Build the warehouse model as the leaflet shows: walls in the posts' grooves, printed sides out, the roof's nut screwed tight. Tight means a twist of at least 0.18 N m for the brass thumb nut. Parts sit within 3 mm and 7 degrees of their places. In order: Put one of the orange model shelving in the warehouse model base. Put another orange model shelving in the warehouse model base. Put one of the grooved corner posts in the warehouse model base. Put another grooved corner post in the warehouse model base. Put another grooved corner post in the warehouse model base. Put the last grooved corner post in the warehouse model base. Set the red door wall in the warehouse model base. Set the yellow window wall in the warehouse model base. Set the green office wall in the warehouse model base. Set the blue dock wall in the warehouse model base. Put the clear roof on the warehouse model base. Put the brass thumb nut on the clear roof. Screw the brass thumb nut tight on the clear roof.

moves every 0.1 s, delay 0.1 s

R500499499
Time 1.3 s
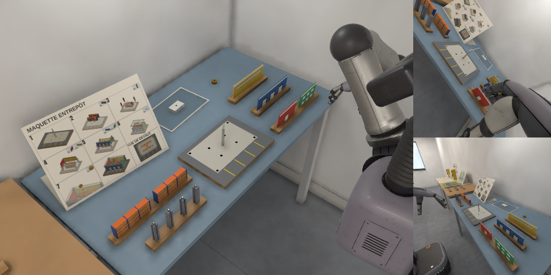C544 R611701498500600500417500556081t513490603i518589604m503589605r489590602e583618450

R500502499
R500509499e500509501
R499519499e500518501
R499526499e500526501
R499527499e500528501
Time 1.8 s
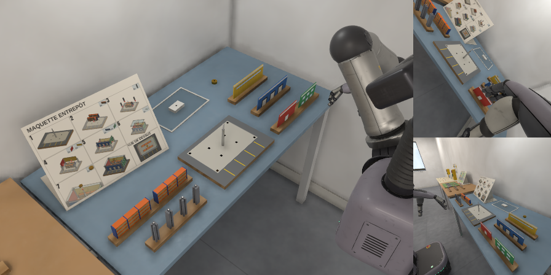C544 R611704497500600500417500556081t513490603i518589604m503589605r489590602e583620451

R500523499e500526499
R500515499e500518498
hold
hold
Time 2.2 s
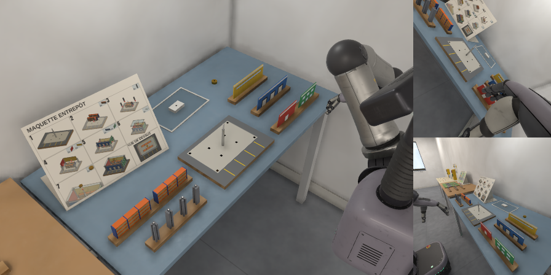C544 R611712497500600499417500556081t513490603i518589604m503589605r489590602e583629451

hold
hold
B501498506
B503495520
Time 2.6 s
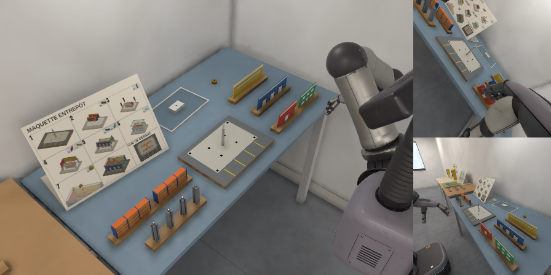C544 R611713497500600500417500556081t513490603i518589604m503589605r489590602e583629450

B506490536
B508487551
B510484562
B511482569
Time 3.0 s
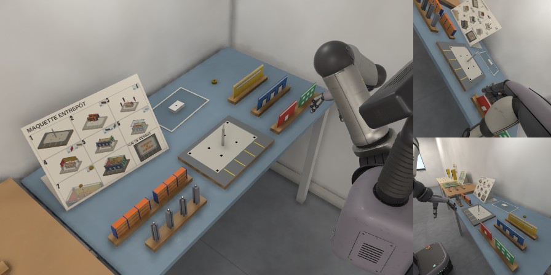C544 R597713502500600500411500546081t513490603i518589604m503589605r489590602e576629452

B512481572
B512481571
B511483566
B509485557
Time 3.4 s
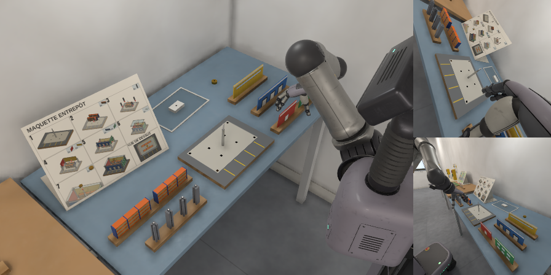C544 R569713507500600500404501527081t513490603i518589604m503589605r489590602e559629453

B507489543
B504493527
B501497511
hold
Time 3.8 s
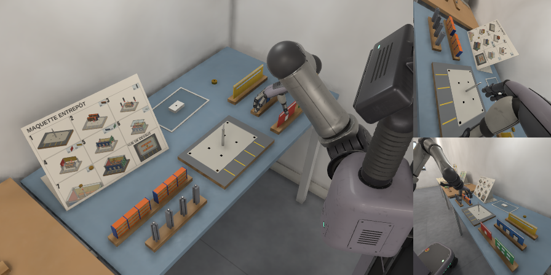C544 R554713507501600500401501516081t513490603i518589604m503589605r489590602e549629452

hold
hold
hold
hold
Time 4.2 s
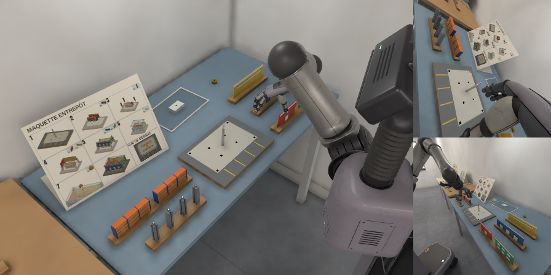C544 R555713507500600500401500516081t513490603i518589604m503589605r489590602e549629452

R499500498
R496503497498501501500
R490508495496501503500
R485513494494502504500
R479518491491503506500
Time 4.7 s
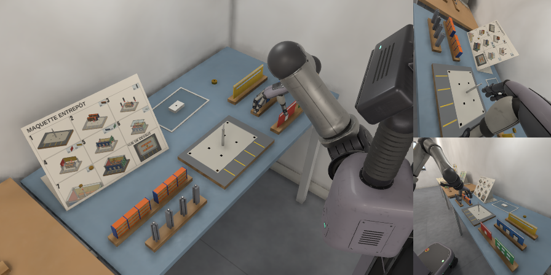C544 R554714506499600498401500517081t513490603i518589604m503589605r489590602e549630453

R473521487489504507500
R467525483486506509500
R461527478484507511500
R456528473481508512500e503509519
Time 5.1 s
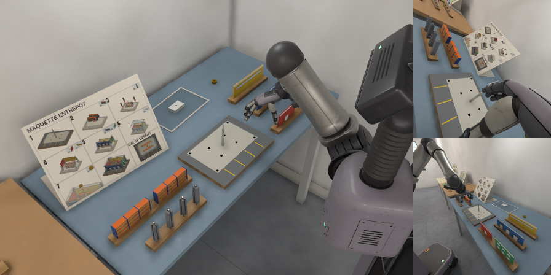C544 R545720502492599486402495521081t513490603i518589604m503589605r489590602e548632456

R452528468478509514500
R447525463474511515500
R444522458471512515500
R440516454468514516500
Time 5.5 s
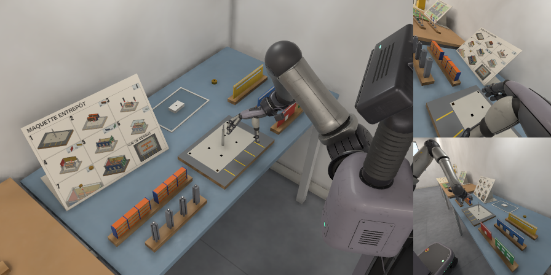C544 R529730492475590465407487533081t513490603i518589604m503589605r489590602e549635462

R438510450466514516500e506516524
R438504445464513513500e507516524
R441501438465509509500e507516523
R446499429467502502500e506516520
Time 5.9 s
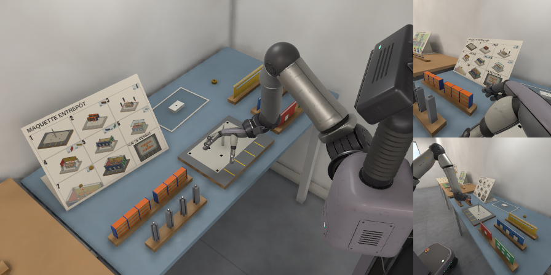C544 R508734476454566440416488552081t513490603i518589604m503589605r489590602e550640470

R452497420471495497500e506516518
R457490414475489494500e506515517
R463481413479486494500e507514516
R472476415484483491500e509514517
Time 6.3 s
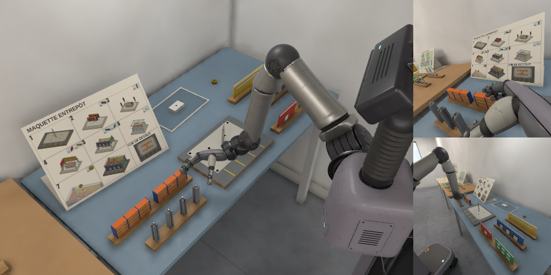C544 R491733451455541420415508552081t513490603i518589604m503589605r489590602e552646476

R487481426492480488500e512515519
R501491443502478485500e515516520
R511501464512480485500e516516520
R514508483519483486500e517516519
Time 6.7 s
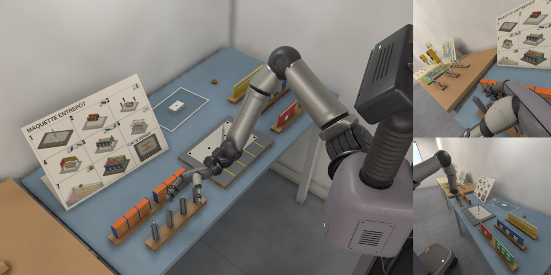C544 R485727423481535408408526529081t513490603i518589604m503590605r489590602e556652483

R512510498523488489500e516515519
R507508512526492492500e517516516
R501505522527497494500e517515515
R496501531528502497500e517514514
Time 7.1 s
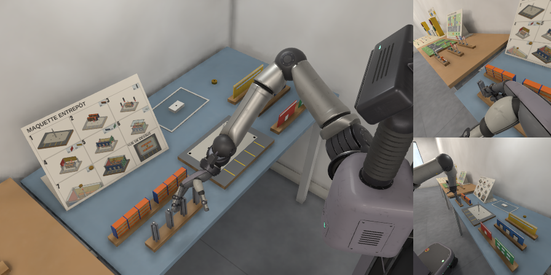C544 R489730423499559419408531524081t513490603i518589604m503590605r489590602e562657489

R492497538527506499500e516513512
R489492543526510501500e516512511
R489488545524512502500e514511509
R489485546522513503500e512509507
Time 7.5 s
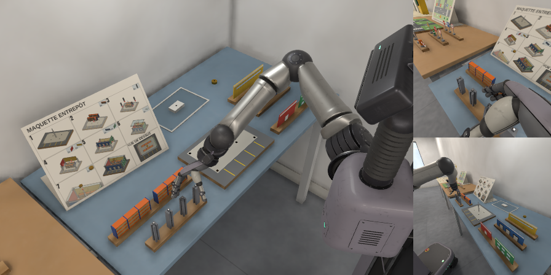C544 R487730434497578437410525536081t513490603i518589604m503590605r489590602e566660492

R491483544520514503500e512508507
R492483541518514503500e511507506
R494483536515513503500e509507505
R496485531512511503500e508506504
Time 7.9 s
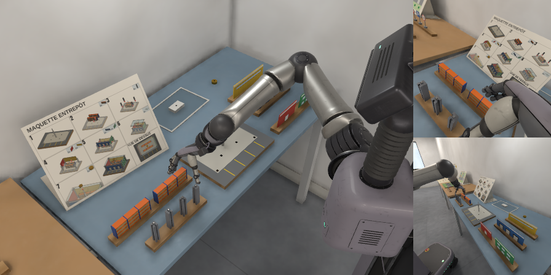C544 R483726450486590459417512554081t513490603i518589604m503590605r489590602e571663495

R497487524509509503500e506505503
R499491517506507503500
R499494509504504502500
hold
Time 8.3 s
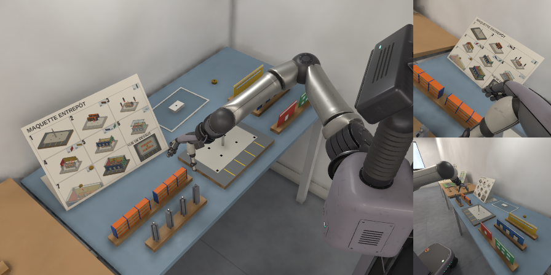C544 R482721460479594472423502564081t513490603i518589604m503590605r489590602e573665496

R500498500
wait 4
R500499498
hold
hold
hold
R497509502t500502501i500498501m500498500r500498500
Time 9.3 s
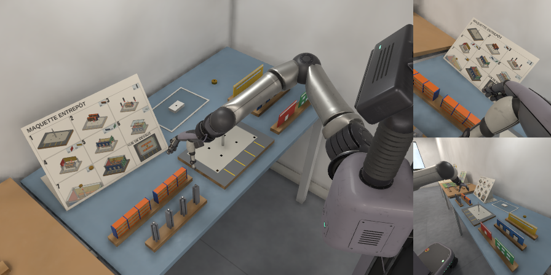C544 R482721461478594474424500565081t513490603i518589604m503590605r489590602e573664496

R493520506t500510501i500489501m500489500r500489500
R487532511t500511501i500488501m500488500r500488500
R483539514500501500500t500513500i500489500m500488500r500489500
R483540514t500511500i500490500m500488500r500488500
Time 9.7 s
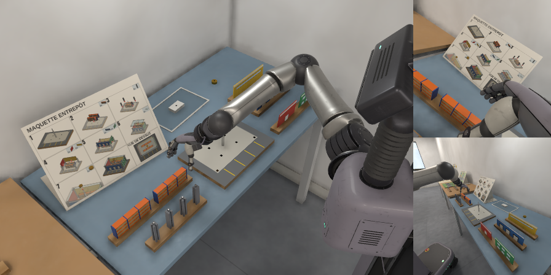C544 R480726463478594474424500565069t513498605i518579606m503580605r490580602e571665495

R486538511t500512500i500489500m500488500r500488500
R491530507t500503500i500501500m500499500r500494500
R496522503t500512499i500495500m500498500r500496500
R499512501t500502500i500496500m500496500r500497500
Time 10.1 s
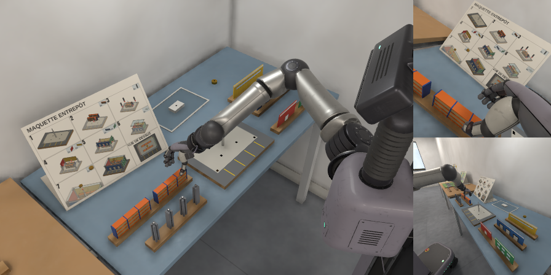C544 R475739467478594474425501566046t513510605i518569606m503568605r490568602e565668494

Rt500503500i500496500r500497500
Rt500504499i500497499m500498499
Rt501519496i500489498m500496499
Rt500505500i500496500m500498500
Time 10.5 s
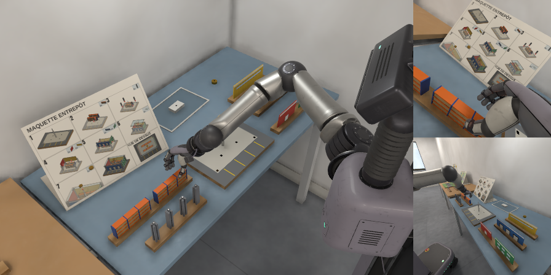C544 R474742467478594474425501566037t513515604i518565605m503565605r490565602e564670493

Rt500494501i500502500m500499500
R500503499i500505501
R500509499m500501500
R500515499
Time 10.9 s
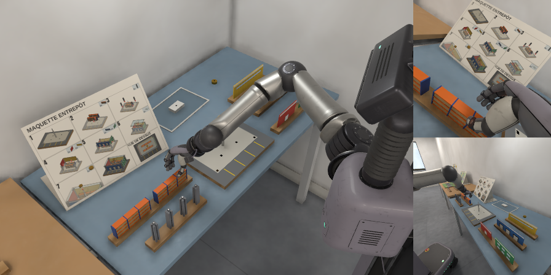C544 R474743467478594474425500566034t513517604i518563605m503563605r490564602e563670493

R500518500
R500517500
R501514499
R502510499
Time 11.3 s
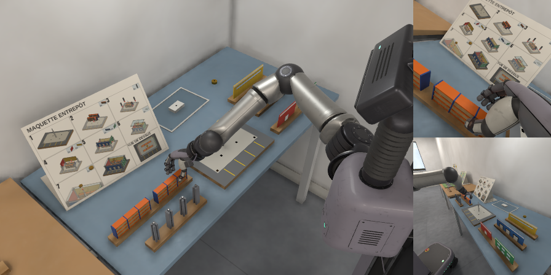C544 R474748468478594474425501566036t513515604i518564606m503564605r490564602e562672493

hold
R501502499
hold
hold
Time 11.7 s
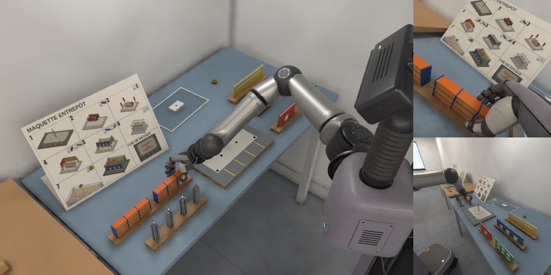C544 R475751467478594474425501566036t513515604i518564606m503564605r490564602e561673493

hold
Rt500505500i500494499m500496500r500495500
hold
Rt500505500i500495500m500496500r500495500
Rt500504500i500497500m500496500r500495500
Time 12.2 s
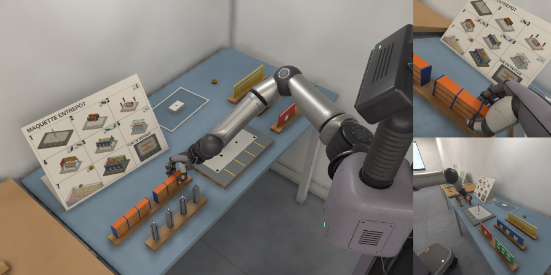C544 R475751467478594474425501566028t513519604i518559605m503560605r490560602e561673492

Rt500504500i500496500m500496500r500495500
Rt500504500i500496500m500496500r500494500
Rt500504500i500496500m500496500r500494500
Rt500504500i500496500m500496500r500497500
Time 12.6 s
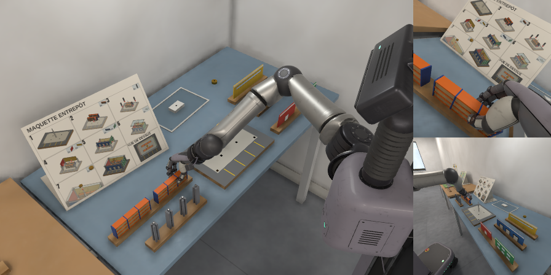C544 R475751467478594474425500566019t513523604i518555605m504556605r490554603e561673492

Rt500499500i500501500m500496500r500500499
Rt500501500i500499500m500500501r500498499
Rt500508498i500496499m500500499
Rt501515496i500492498m500498499
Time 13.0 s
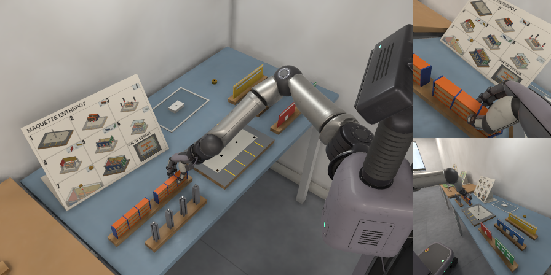C544 R475751467478594474425500566018t513523605i518554605m503554606r489553602e561673492

Rt502519494i500491497m500496498
Rm500495498r500497499
R501496499i499490497
R501490498
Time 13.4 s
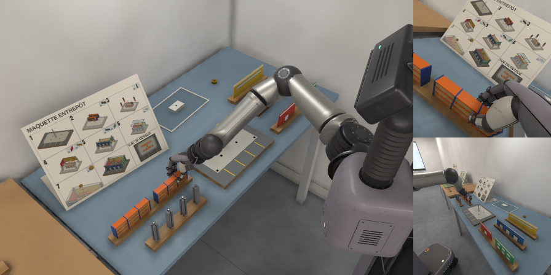C544 R475751467478594474425500566015t513525604i518553605m503554605r489554602e561673492

R502481500
R504474504
R511469514
R519467526500499500500
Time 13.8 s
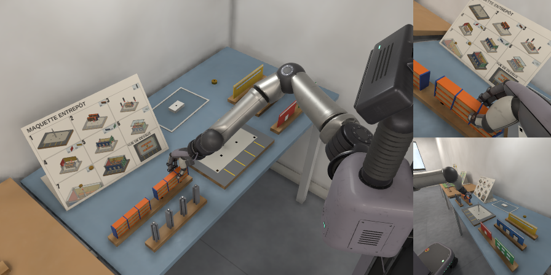C544 R475745468478594474425500566015t514525604i517553605m503553605r489553602e563671493

R528467538500499501500
R532469546499499501500
R534472548499499501500
R535473547499499501500t500517494i500489496
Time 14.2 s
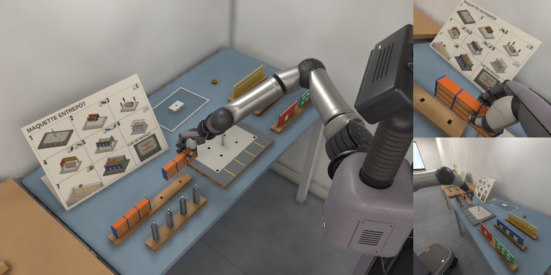C544 R484734481477594473424500565015t514525604i517553605m503553605r489552602e579671498

R535475546499498501500
R534475546
R534475548499499501500
R534475550499499501500e536530493
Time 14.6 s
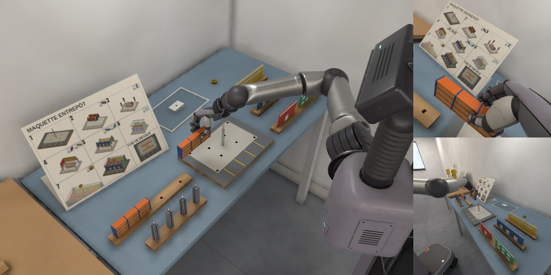C544 R495726497476593472423500564015t514525604i518553605m503553605r489552602e598681500

R535476551499499502500e530525492
R536479552
R535493549500499501500
R530513543500499501500
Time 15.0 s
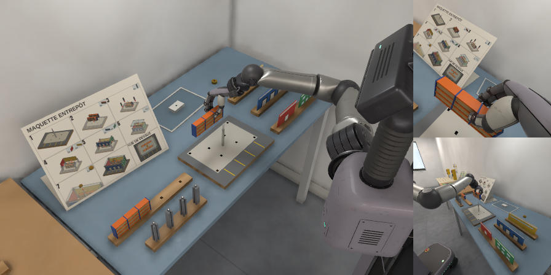C544 R507719514475592470423499563015t514525604i518553605m503553605r489552602e609690498

R521534531t499517495
R512550518
R505555507
R501553502500500500500
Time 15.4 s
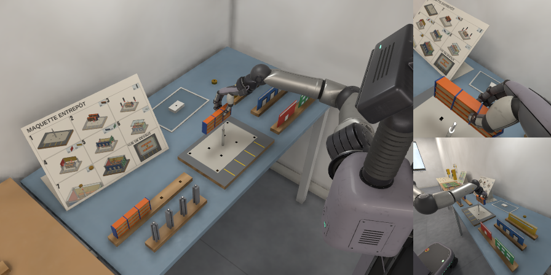C544 R514730524474592470422499563015t513525605i518553605m503553605r489553602e613694495

R500543500
R500533499
R500521498
R500511498
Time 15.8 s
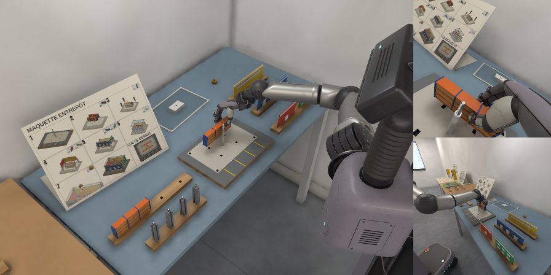C544 R514744525474592470422499562015t513525605i518553605m503553605r489553602e613694496

hold
hold
hold
hold
R499501499498500498500
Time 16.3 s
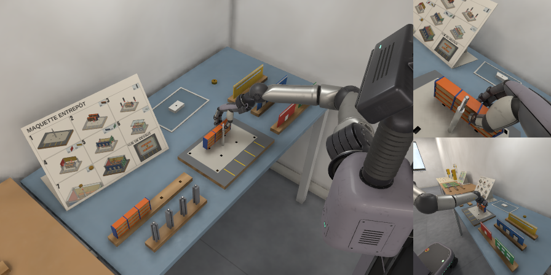C544 R514746525474592470422499563015t513525605i518553605m503553605r489553602e612694496

R498502499497500496500
R498503499497500496500
R499502499
R500502499
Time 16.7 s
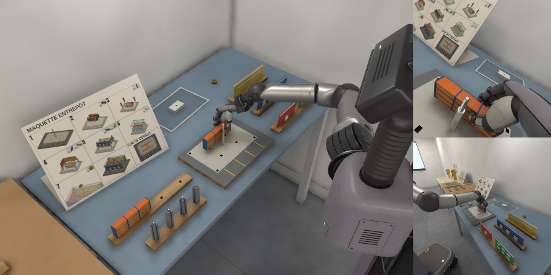C544 R514747525478592467422503563015t513525605i518553605m503553605r489553602e610693497

R500502498e499503500
R499502498
R499502499
R500503499
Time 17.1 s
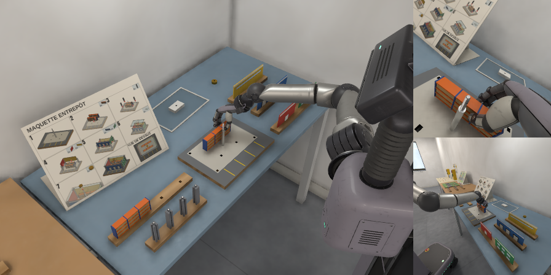C544 R514748524478592467422504563015t513525605i518552605m503553605r489553602e610693497

R500504499
R500504499
R500503499
R500503498
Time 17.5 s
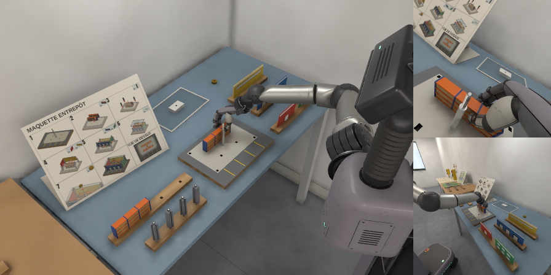C544 R514750524478592467422504563015t513525605i518552605m503553605r489553602e609693497

R500502498
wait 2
Rt501513496i499492498m500497499r501499500
R500499499t500505499i500497499m500499500r500499500
R500498499t500499500i500501500m500501500r500501500
R500497499t500498500i500502500m500502500r500502500
